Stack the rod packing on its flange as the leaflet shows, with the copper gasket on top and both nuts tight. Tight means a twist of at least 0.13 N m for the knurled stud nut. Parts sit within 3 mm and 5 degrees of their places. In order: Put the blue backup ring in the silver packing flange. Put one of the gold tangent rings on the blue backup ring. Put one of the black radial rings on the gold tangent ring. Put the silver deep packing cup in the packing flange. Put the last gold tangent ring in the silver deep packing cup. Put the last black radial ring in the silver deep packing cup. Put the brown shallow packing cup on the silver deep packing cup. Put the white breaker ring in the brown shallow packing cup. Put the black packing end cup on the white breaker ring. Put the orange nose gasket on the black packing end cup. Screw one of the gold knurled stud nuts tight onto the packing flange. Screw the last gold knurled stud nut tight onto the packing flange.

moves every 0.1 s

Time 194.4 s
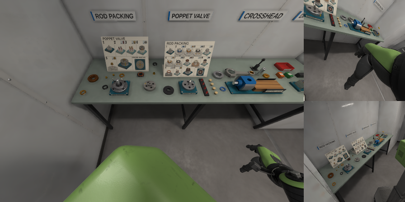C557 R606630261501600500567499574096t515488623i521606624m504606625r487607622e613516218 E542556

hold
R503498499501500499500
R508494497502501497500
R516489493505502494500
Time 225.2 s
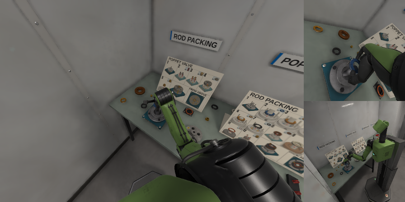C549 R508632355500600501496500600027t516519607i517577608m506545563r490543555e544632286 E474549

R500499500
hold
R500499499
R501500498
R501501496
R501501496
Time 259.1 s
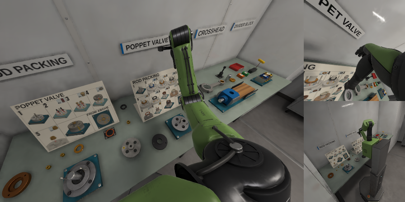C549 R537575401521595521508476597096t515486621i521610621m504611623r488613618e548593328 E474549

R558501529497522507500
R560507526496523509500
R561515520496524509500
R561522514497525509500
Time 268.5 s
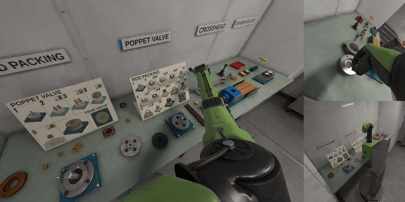C549 R599638408502600500588499547001t517549616i521560623m504569623r488582622e571594321 E474549

Rt501508497i500491497r500480500
hold
Rt498479509i500507503m500505504r500499500
Rt498484509i500503503m500502504r500495500
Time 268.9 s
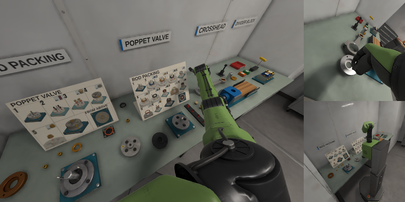C549 R599638409502600500588498547003t516543621i521562624m504560624r488564622e571594321 E474549

Rt498488506i500501502m500500502
Rt499501501i500497500m500496500
Rt500505500i500495500m500495500r500495500
Ri500495500m500496500r500495500
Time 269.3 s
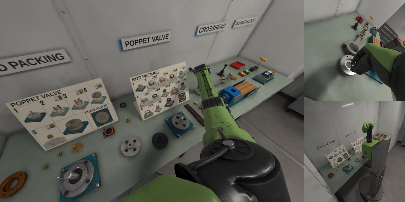C549 R599638409502600500588498547003t515539624i521559625m504556625r488557622e571594321 E474549

Rt500504500i500495500m500495500r500495500
R500496500t500489500i500506500m500510500r500508500
R502488499500501500500t500480500i500516500m500515500r500518500
R509476496500506500500t500473500i500523500m500525500r500521500
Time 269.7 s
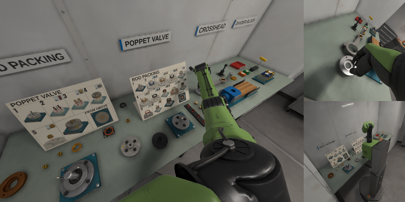C549 R600635408502600500589498546024t515527625i521567625m504566625r488567622e571593321 E474549

R520464489499512501500t500472500i500524500m500524500r500522500
R531458481499518501500t500474500i500526500m500526500r500523500
R536462475500522501500t500474498i500524499m500527500r500526501
R538469471500525501500t500479496i500522496m500522498r500522498
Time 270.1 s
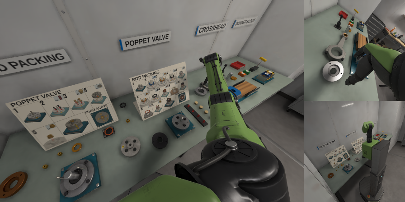C549 R612619401500600499598500521092t515493624i521600625m504600626r488598623e577586321 E474549

R536474468500526501500t500486496m500515497r500517497
R533478469500525500500r500509497
R527484472500521499500
R521489478500517499500
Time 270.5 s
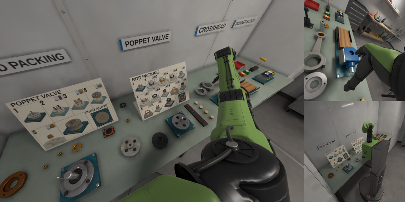C549 R626611389500600500599500488096t515484621i521610622m504610623r488611620e584580319 E474549

R513494485500511499500
R507497492500506500500
hold
R500500498500501500500
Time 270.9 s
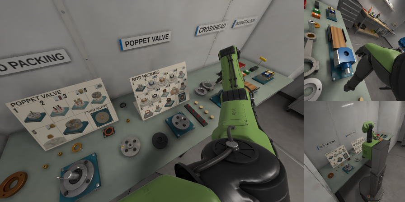C549 R629610386500600500598500480096t515483621i521610622m504611623r488611620e586579319 E474549

hold
hold
B504500501
B515500506
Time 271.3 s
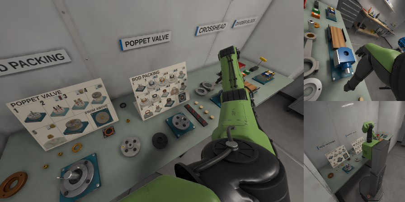C549 R628610386500600500598500479096t515483621i521610622m504611623r488611620e586579319 E474549

B531500512
B544501518
B548501520
B541501517
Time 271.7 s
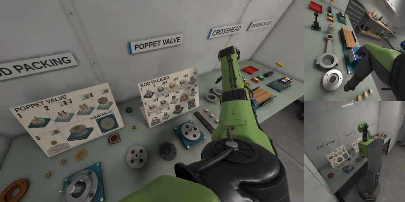C549 R628611385500600500598500480096t515483621i521610622m504611623r488611620e588579315 E474549

B526500509
hold
hold
hold
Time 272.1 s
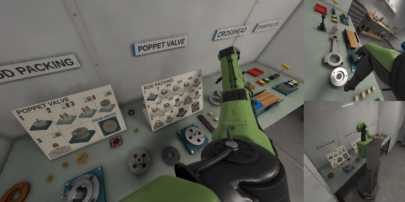C549 R628610386500600500598500479096t515483621i521610622m504611623r488611620e586579319 E474549

hold
hold
hold
hold
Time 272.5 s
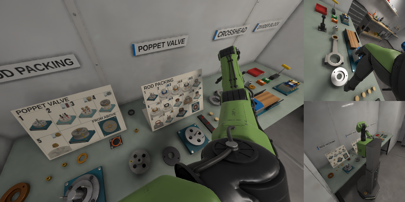C549 R628610386500600500598500480096t515483621i521610622m504611623r488611620e586579318 E474549

hold
hold
hold
B503500500
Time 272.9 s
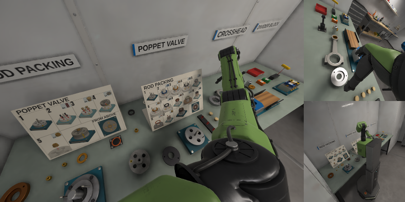C549 R628610386500600500598500480096t515483621i521610622m504611623r488611620e586579318 E474549

B512500500
B521500500
B522500501
B513500501
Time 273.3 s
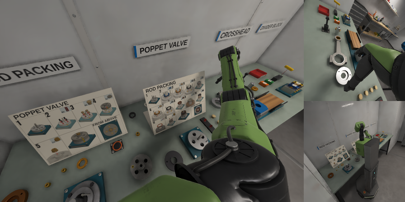C549 R629610386500600500598500480096t515483621i521610622m504611623r488611620e586579318 E474549

hold
hold
hold
hold
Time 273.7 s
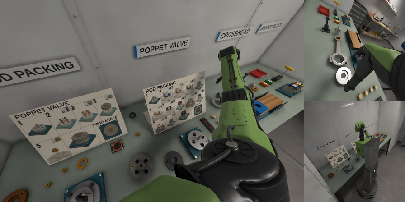C549 R628610386500600500598500480096t515483621i521610622m504611623r488611620e585579319 E474549

hold
hold
hold
hold
